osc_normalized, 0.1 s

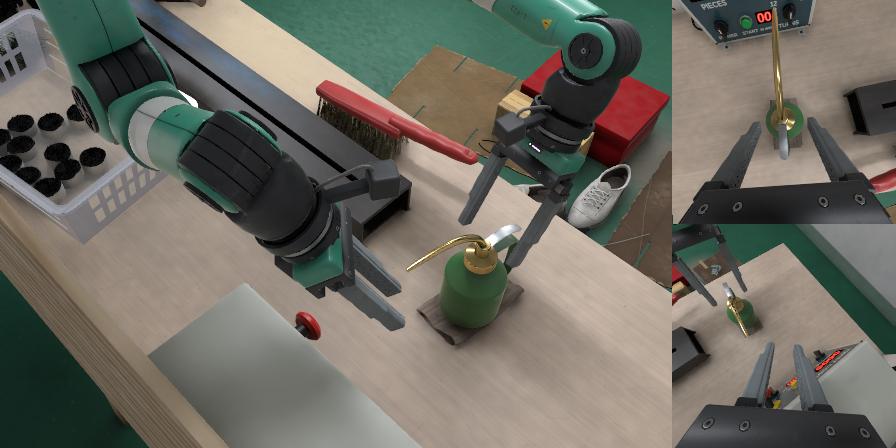R 464 -154 227, 35 40 -85, 75 -66 0, 28. L 447 43 137, -4 -44 -90, -100 10 0, 68. Base. Camera 717 -462 852, -45 42 -79, 69 72 -1

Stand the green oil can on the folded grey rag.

[0.000, 0.000, 0.000, 0.000, 0.000, 0.000, 0.31, 0.006, 0.052, 0.110, 0.000, 0.000, 0.000, -0.70, 0.000, 0.000, 0.000]
